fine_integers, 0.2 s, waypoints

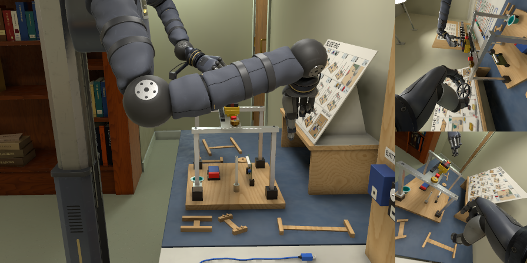R 480 -246 1089, 3 13 -99, 17 98 14, 38, tips 15 10 124, 15 82 125, 6 43 74, -10 40 66, -22 39 60. L 373 202 1105, 75 -8 -65, -12 96 -25, 37, tips 15 -21 124, 24 -73 125, 6 -73 125, -10 -43 56, -22 -42 51. Base. Camera 251 -1112 1362, 1 95 -30, 100 -2 -2
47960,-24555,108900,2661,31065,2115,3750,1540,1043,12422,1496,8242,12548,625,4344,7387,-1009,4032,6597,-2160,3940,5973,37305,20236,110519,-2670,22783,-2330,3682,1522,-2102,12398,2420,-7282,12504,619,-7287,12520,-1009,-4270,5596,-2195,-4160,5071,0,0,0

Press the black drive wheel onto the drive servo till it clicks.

47980,-24553,108918,2664,31063,2111,3745,1534,1036,12422,1498,8261,12549,626,4345,7398,-1009,4034,6611,-2145,3941,5977,36401,18122,111490,-2803,21605,-2612,2188,1593,-3078,12224,2339,-6842,12424,615,-6819,12399,-1020,-4291,5580,-2161,-4159,5061,-4,-7,1
